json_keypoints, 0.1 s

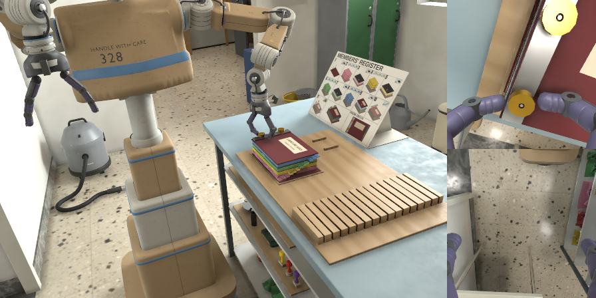R 471 -217 394, 0 0 -100, 0 100 0, 126, tips 0 -74 146, 0 74 147. L 246 395 79, 0 0 -100, 93 37 0, 31, tips 0 24 130, 0 -23 130. Base. Camera 1374 -109 679, -85 26 -46, 34 93 -10
{"right": {"points": [470.8, -216.5, 514.4, 470.5, -289.7, 394.6, 470.5, -143.6, 394.3], "thumb": [0.0, -74.4, 146.1], "index": [0.0, 73.6, 146.7]}, "left": {"points": [245.9, 395.4, 199.3, 269.7, 404.3, 79.3, 222.7, 385.8, 79.3], "thumb": [0.0, 23.9, 129.9], "index": [0.0, -23.2, 130.4]}, "base": [0.0, 0.0, 0.000]}

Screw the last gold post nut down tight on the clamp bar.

{"right": {"points": [470.5, -216.4, 514.5, 470.4, -289.7, 394.7, 470.4, -143.6, 394.4]}, "left": {"points": [246.1, 394.9, 199.3, 262.7, 413.8, 79.3, 230.0, 375.5, 79.3], "thumb": [0.0, 24.1, 129.9], "index": [0.0, -23.8, 129.9]}, "base": [-0.2, 0.0, 0.000]}
